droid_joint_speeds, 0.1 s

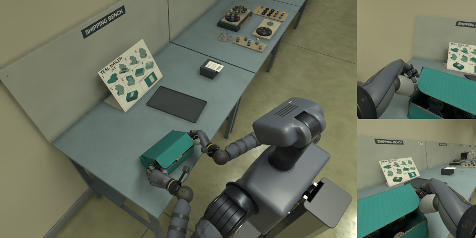R joints 28 25 -75 119 -42 -90 128, 492 -34 116, 73 37 -58, 64 -68 37, 0, tips 20 43 123, 20 63 125, 4 52 124, -12 53 121, -27 55 109. L joints -1 47 -41 133 -39 -65 125, 474 195 126, 72 -37 -58, -64 -67 -37, 11, tips 19 -37 123, 20 -69 126, 4 -58 124, -13 -57 122, -27 -59 109. Torso joints 760. Base. Camera -2 478 1152, 47 -43 -77, -68 -74 -1

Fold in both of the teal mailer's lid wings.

[0.00, 0.00, 0.00, -0.01, 0.00, 0.01, 0.01, 1.00, 0.000, 0.000, 0.000, 0.000, 0.000, 0.000, 0.000, 0.000, 0.000, 0.000, 0.000, 0.000, 0.000, 0.000, 0.000, -0.22, 0.41, 0.23, 0.06, 0.07, 0.16, 0.32, 0.85, -0.005, 0.015, 0.000, 0.000, 0.000, 0.000, 0.000, 0.000, 0.000, 0.000, -0.011, 0.000, 0.000, -0.011, 0.000, 0.004, 0.000, 0.000, 0.00]
